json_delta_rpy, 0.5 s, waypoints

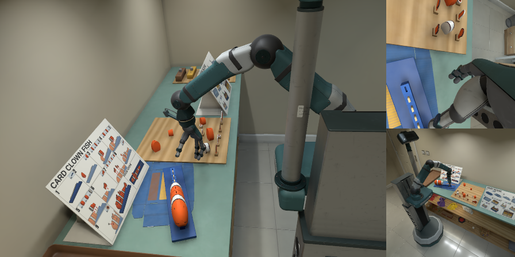R 166 533 958, -50 24 -83, 59 -61 -53, 90, tips 15 -6 124, 24 99 125, 7 99 125. Base. Camera -714 297 1637, 83 19 -52, 17 -98 -9

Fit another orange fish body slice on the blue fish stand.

{"arm": {"position": {"x": 145.2, "y": -23.5, "z": -6.6}, "rotation": {"roll": 17.7, "pitch": -13.1, "yaw": 24.7}, "thumb": {"thumb_x": 0.2, "thumb_y": 0.1, "thumb_z": 0.6}, "index": {"index_x": 0.0, "index_y": -0.6, "index_z": -0.6}, "middle": {"middle_x": 0.0, "middle_y": 0.2, "middle_z": 0.0}}}
